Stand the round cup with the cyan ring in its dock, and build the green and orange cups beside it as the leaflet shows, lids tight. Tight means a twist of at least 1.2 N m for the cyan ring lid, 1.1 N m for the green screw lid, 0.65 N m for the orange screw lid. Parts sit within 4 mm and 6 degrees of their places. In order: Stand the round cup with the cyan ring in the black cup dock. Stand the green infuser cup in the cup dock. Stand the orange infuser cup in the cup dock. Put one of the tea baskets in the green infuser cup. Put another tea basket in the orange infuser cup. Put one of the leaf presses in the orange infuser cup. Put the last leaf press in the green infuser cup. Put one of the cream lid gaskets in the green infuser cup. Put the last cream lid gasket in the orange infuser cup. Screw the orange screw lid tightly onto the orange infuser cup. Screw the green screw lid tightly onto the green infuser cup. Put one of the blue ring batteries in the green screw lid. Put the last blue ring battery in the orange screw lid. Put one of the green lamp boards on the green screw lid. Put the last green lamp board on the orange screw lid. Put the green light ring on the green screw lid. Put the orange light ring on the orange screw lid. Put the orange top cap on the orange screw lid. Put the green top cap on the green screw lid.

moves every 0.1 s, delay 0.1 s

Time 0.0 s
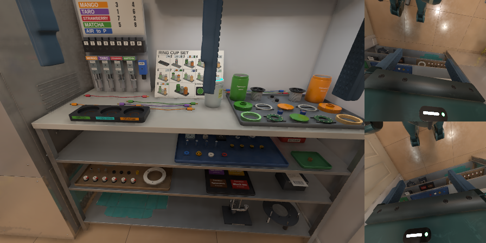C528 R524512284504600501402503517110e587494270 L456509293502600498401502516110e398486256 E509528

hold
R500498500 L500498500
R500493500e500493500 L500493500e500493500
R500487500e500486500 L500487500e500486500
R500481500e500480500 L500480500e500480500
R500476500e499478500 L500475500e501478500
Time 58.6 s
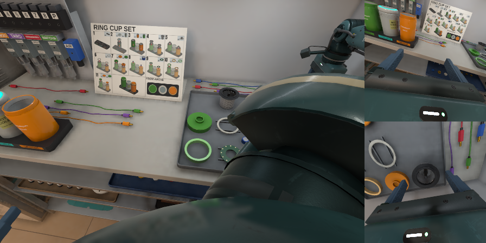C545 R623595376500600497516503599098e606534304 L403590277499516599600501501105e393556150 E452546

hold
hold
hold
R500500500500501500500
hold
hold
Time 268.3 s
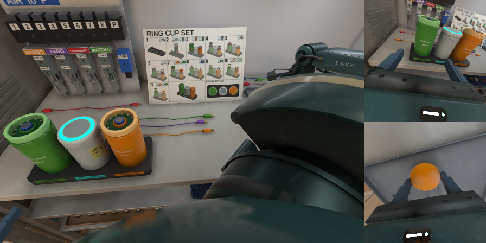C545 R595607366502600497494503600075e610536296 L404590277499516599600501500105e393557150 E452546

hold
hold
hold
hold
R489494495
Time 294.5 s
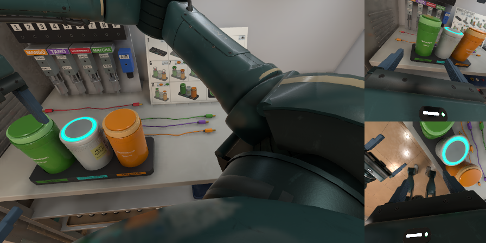C545 R429556291500600496537503593085e492517333 L404590277499516599600501500105e393557150 E452546

hold
hold
hold
hold
hold
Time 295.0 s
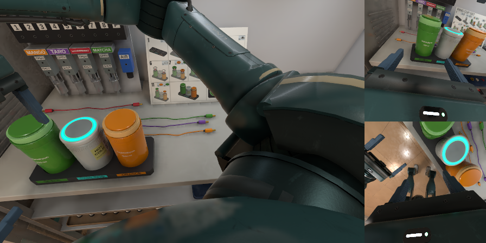C545 R429556291500600496537503593085e492517333 L404590277499516599600501500105e393557150 E452546

done
